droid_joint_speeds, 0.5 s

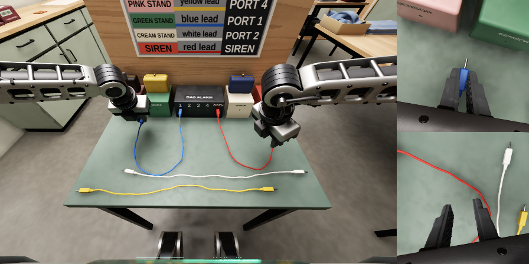R joints 98 45 -107 123 -102 94 -34, 379 -216 96, 12 -31 -94, -93 -38 0, 29. L joints 95 48 -111 106 69 -64 67, 499 212 62, 34 2 -94, 4 -100 -1, 11. Torso joints 378. Base. Head 0 50. Camera 117 0 446, 64 0 -77, 0 -100 0

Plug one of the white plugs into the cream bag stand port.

[0.00, 0.40, -0.14, 0.21, -0.07, 0.01, 0.24, 0.74, 0.00, -0.16, -0.02, -0.04, 0.01, 0.02, 0.06, 1.00, 0.000, 0.000, 0.000, 0.000, 0.00, 0.00]
